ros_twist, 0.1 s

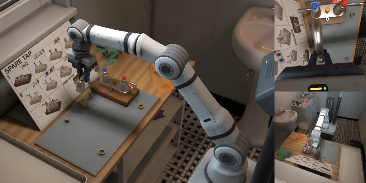R 696 57 187, 0 0 -100, -100 -1 0, 22. Base. Camera -123 968 1215, 39 -63 -67, -84 -54 1

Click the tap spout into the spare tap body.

twist: {linear: {x: -0.060, y: -0.232, z: 0.026}, angular: {x: 0.00, y: 0.00, z: 0.00}}
gripper: {position: 0.011}
cmd_vel: {linear: {x: 0.000, y: 0.000}, angular: {z: 0.00}}
